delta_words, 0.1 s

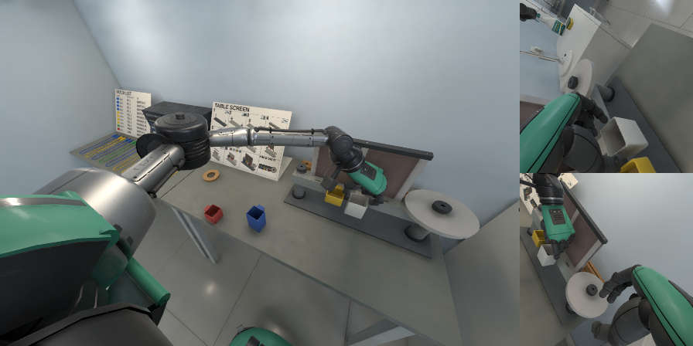R 434 265 151, 0 98 17, -3 -17 98, 35, tips 15 22 125, 24 72 126, 6 72 125, -10 40 66, -21 39 59. L 264 411 336, 12 96 26, -86 -4 51, 34, tips 15 -13 124, 15 -81 126, 6 -43 74, -10 -40 66, -21 -39 60. Base. Head 32 34. Camera 548, -5 65 75, 100 8 0

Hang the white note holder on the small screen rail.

R right 0t500500500i500500500m500500500l500500500 L up 7 open 2t501502500i500499500m500500500r500500500l500500500
